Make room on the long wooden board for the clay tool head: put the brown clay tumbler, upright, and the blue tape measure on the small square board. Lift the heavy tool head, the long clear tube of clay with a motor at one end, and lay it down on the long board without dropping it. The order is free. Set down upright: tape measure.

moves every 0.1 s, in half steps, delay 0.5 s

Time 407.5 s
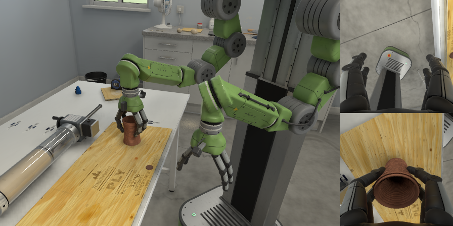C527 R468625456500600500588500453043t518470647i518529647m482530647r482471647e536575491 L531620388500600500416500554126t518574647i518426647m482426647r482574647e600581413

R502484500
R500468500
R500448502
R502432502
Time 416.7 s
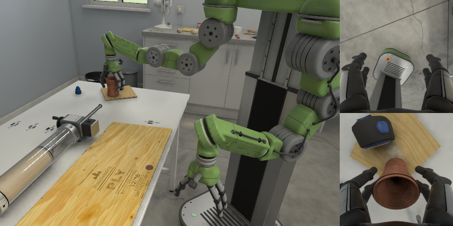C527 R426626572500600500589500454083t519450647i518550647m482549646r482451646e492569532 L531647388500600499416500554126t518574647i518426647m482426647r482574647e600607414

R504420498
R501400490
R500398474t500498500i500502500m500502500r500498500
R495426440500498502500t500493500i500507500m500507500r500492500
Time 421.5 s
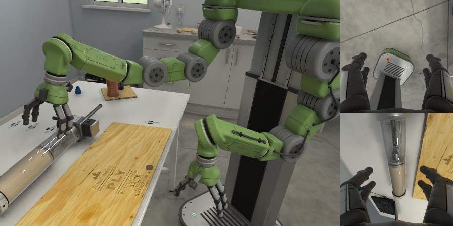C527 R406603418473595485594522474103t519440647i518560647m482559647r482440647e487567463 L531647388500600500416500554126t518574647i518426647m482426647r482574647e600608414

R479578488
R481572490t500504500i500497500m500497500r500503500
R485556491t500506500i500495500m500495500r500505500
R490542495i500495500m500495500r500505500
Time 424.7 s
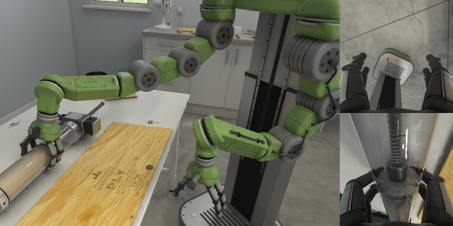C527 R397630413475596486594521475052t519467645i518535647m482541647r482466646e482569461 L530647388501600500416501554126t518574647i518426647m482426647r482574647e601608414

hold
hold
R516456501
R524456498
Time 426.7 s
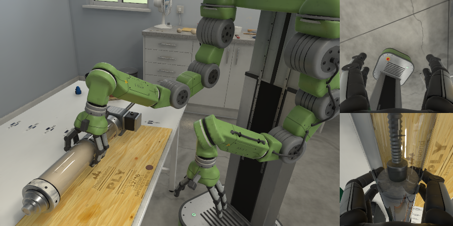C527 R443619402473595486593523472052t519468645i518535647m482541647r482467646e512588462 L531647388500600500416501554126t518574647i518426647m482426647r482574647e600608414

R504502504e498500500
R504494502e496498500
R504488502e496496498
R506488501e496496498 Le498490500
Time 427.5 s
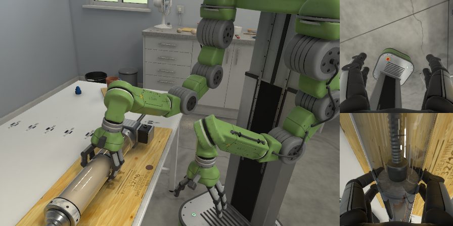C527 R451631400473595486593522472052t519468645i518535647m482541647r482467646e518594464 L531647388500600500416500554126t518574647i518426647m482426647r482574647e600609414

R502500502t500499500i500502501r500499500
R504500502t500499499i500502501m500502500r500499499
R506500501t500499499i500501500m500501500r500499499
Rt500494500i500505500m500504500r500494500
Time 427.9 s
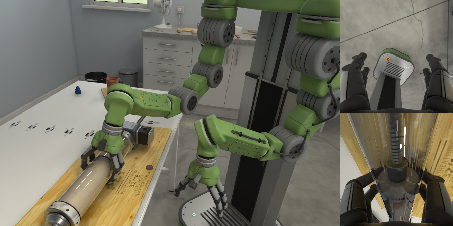C527 R450632400473595485593522472052t519467645i518535646m482541647r482466646e518594464 L531647389500600499416500554126t518574647i518426647m482426647r482574647e600608414

R506502503t500487501i500511499m500510499r500487500
Rt499480501i500517498m500517498r500480499
R505502506t499482501i500518499m500516499r500482500
Rt500490501i500510500m500509500r500489500
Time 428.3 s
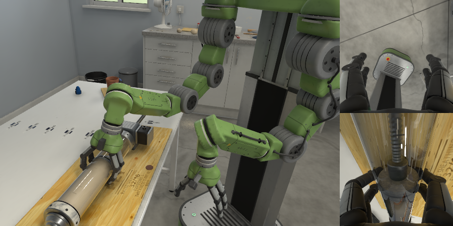C527 R450632399473595485593522472060t519464645i518540648m482545647r482463646e517593463 L531647388500600500416500554126t518574647i518426647m482426647r482574647e600608413

R502500504i500507499m500501500
R502500502i500504499m500496500
R502498502i500504499
Ri500503500m500497500
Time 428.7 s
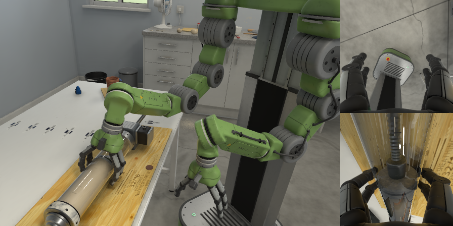C527 R451631399473595486593522472092t518445646i518553647m482559646r482446646e517593463 L531647388500600500416500554126t518574647i518426647m482426647r482574647e600608413

R502496502i500501500
Ri500498500
hold
hold
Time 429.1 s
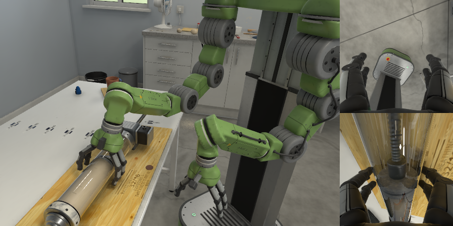C527 R451631400474595486593522472101t519442647i518559646m482559646r482442647e517593463 L531647388500600500416500554126t518574647i518426647m482426647r482574647e600608413

R504490502i500499501
R508476503
R513456507
R517438511
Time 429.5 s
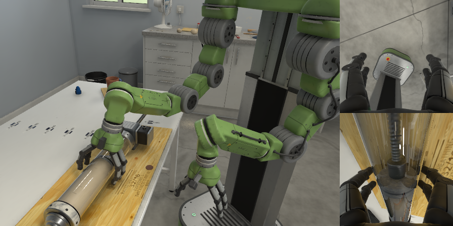C527 R451631400473595486593522472101t519442647i518559646m482558646r482442647e517593463 L531647388500600500416500554126t518574647i518426647m482426647r482574647e600608413

R521418512
R521406512
R517400509
R510400505
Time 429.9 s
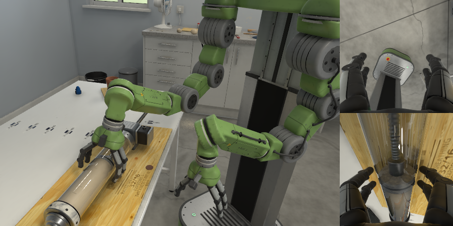C527 R452627400473595486593522472100t519442647i518558647m482558646r482442647e518592463 L531647388500600500416500554126t518574647i518426647m482426647r482574647e600608413

R506408501
R502420502
R502444502
R502464502
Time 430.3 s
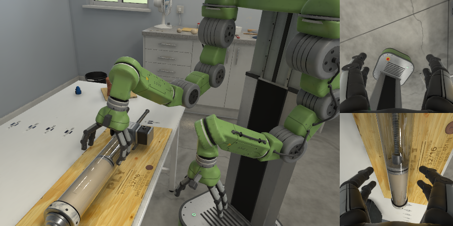C527 R456609402473595485593522471100t519442647i518558647m482558646r482442647e518585463 L531647388500600500416500554126t518574647i518426647m482426647r482574647e600608414

R502484502
hold
R500498502
hold
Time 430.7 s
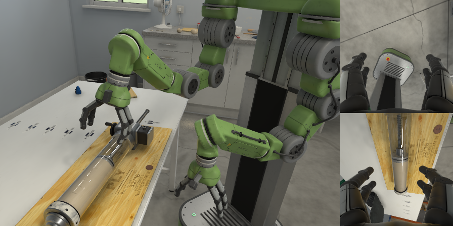C527 R456592403473595486593522472100t519442647i518558647m482558646r482442647e516575460 L531647388500600500416500554126t518574647i518426647m482426647r482574647e600608413

hold
hold
hold
hold
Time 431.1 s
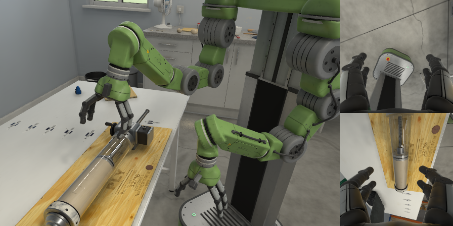C527 R456591403473595486593522472100t519442647i518558647m482558646r482442647e516573460 L531647388500600500416500554126t518574647i518426647m482426647r482574647e600608413

hold
hold
hold
hold
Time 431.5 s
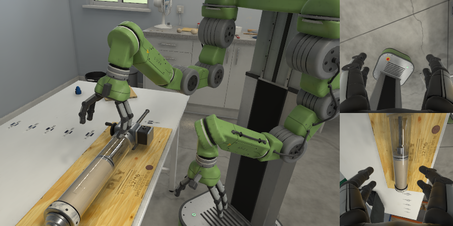C527 R456591403473595486593522472100t519442647i518558647m482558646r482442647e516573460 L531647388500600500416500554126t518574647i518426647m482426647r482574647e600608413

hold
hold
hold
hold
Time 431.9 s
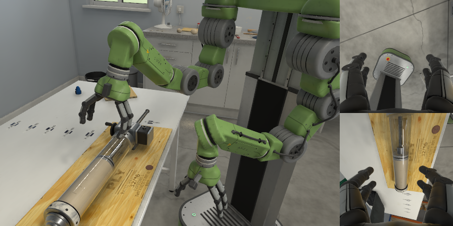C527 R456591403473595486593522472100t519442647i518558647m482558646r482442647e516573460 L531647388500600500416500554126t518574647i518426647m482426647r482574647e600608413

hold
hold
hold
hold
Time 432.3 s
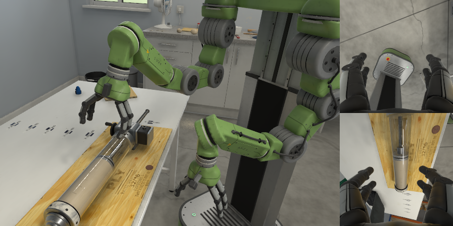C527 R456591403473595486593522472100t519442647i518558647m482558646r482442647e516573460 L531647388500600500416500554126t518574647i518426647m482426647r482574647e600608413

done
